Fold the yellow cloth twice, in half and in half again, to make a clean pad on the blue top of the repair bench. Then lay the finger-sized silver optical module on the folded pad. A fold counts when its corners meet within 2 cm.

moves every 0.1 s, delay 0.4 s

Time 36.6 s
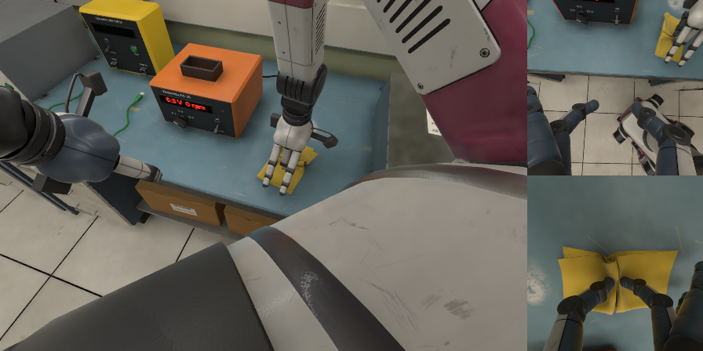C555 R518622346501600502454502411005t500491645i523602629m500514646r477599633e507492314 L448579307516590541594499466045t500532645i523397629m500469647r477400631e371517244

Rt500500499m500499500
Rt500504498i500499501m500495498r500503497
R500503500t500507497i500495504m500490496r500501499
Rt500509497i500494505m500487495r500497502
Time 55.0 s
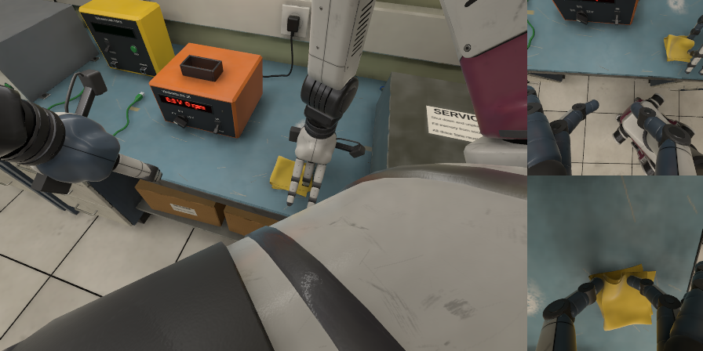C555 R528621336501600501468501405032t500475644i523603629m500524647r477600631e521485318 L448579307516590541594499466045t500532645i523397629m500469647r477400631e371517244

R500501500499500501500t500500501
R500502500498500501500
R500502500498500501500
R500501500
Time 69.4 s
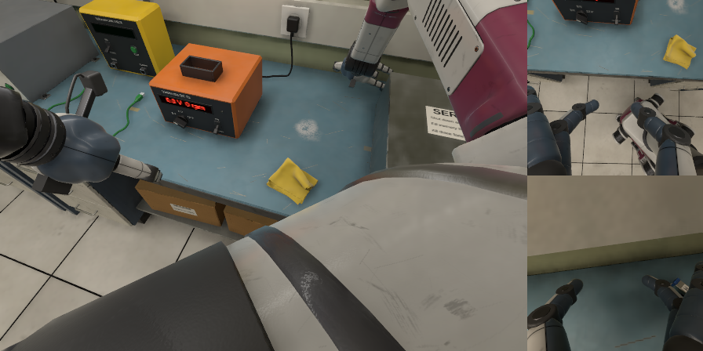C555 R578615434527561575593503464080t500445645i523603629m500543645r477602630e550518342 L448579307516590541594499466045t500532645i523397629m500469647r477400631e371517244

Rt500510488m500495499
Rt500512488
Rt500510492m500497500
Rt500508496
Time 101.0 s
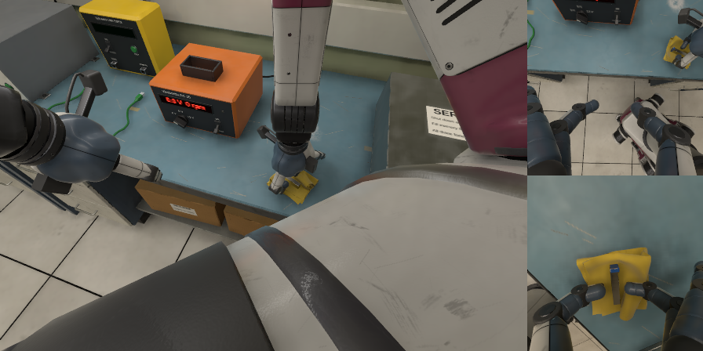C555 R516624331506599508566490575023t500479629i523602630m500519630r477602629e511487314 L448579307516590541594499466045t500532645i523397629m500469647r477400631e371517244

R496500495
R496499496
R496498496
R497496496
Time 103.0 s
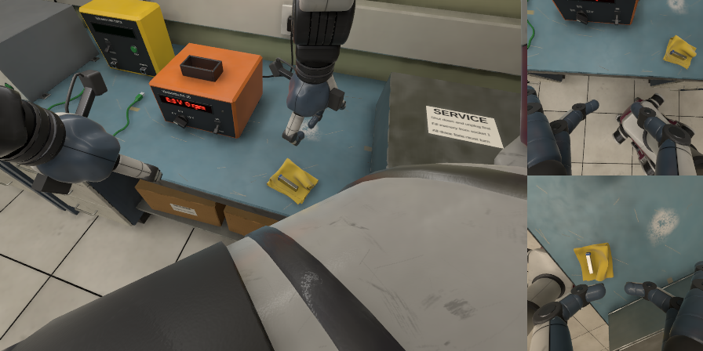C555 R524592343506600508566490575023t500479629i523602630m500519630r477602629e515468292 L448579307516590541594499466045t500532645i523397629m500469647r477400631e371517244

hold
hold
hold
hold
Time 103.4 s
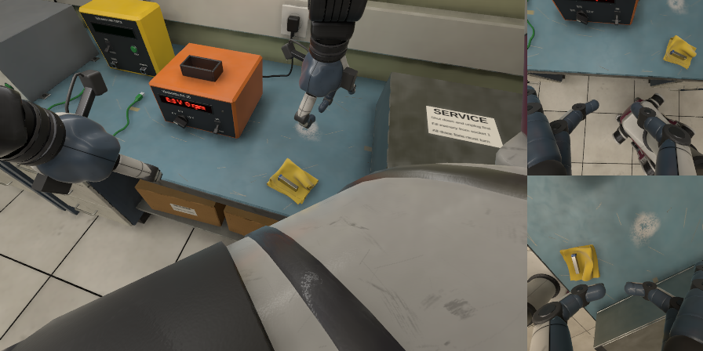C555 R529589350506600508566490575023t500479629i523602630m500519630r477602629e518469295 L448579307516590541594499466045t500532645i523397629m500469647r477400631e371517244

hold
hold
hold
hold
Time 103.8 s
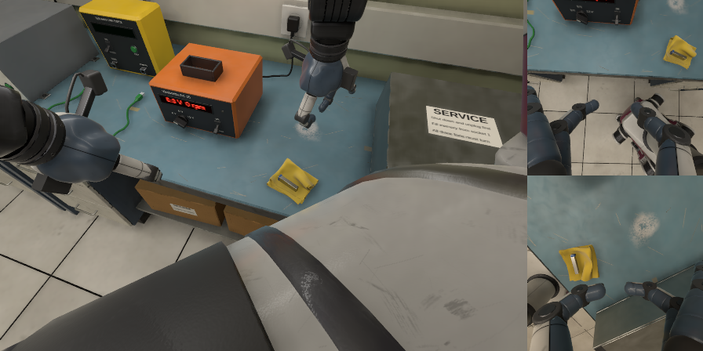C555 R529589350507599508566490575023t500479629i523602630m500519630r477602629e518469295 L448579307516590541594499466045t500532645i523397629m500469647r477400631e371517244

hold
hold
hold
hold
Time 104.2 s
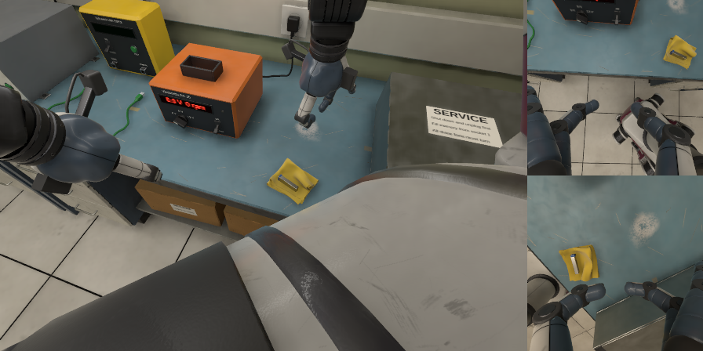C555 R529589350507599508566490575023t500479629i523602630m500519630r477602629e518469295 L448579307516590541594499466045t500532645i523397629m500469647r477400631e371517244

hold
hold
hold
hold
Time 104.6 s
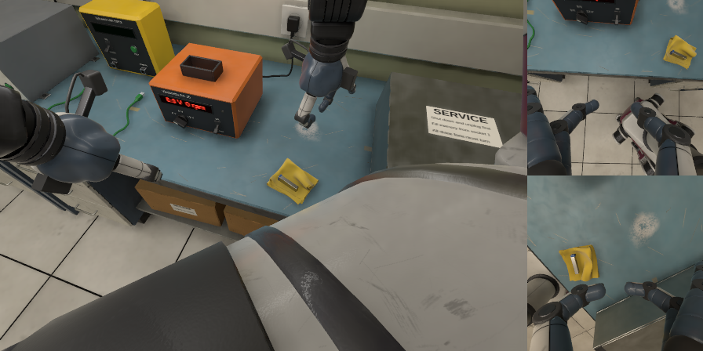C555 R529589350507599508566490575023t500479629i523602630m500519630r477602629e518469295 L448579307516590541594499466045t500532645i523397629m500469647r477400631e371517244

hold
hold
hold
hold
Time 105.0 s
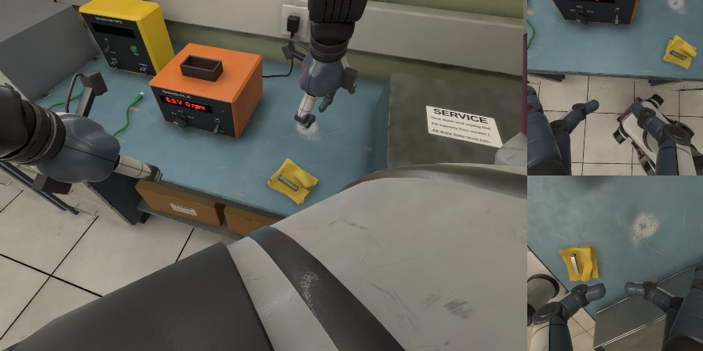C555 R529589350507599508566490575023t500479629i523602630m500519630r477602629e518469295 L448579307516590541594499466045t500532645i523397629m500469647r477400631e371517244

done
